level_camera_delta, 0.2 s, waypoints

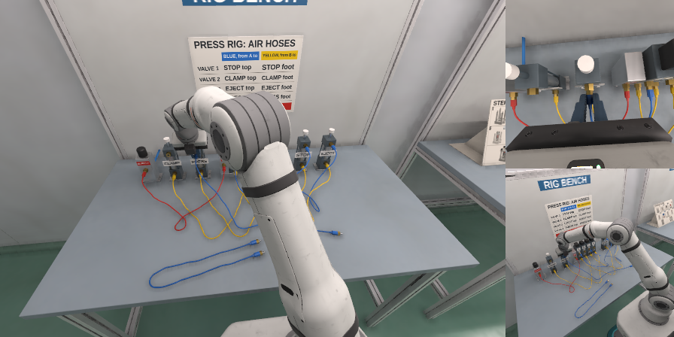R -217 473 650, -4 91 41, 99 0 11, 12. Base. Head -6 40. Camera 1431, 0 64 77, 100 0 0

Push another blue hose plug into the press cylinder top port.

R500500508501500500488 B500500500 E500500
